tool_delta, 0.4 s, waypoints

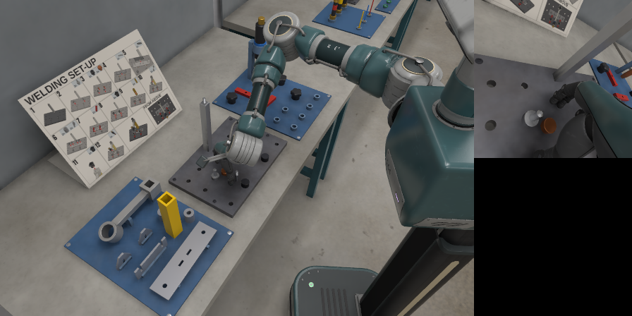R -30 836 677, 0 100 0, -37 0 93, 76, tips 15 2 124, 24 92 125, 7 94 125, -10 40 66, -22 40 59. Base. Camera 860, 0 76 65, 100 -1 0

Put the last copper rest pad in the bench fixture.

R499493475500500498498t500500500i500500500m500497500r500500501l500500500
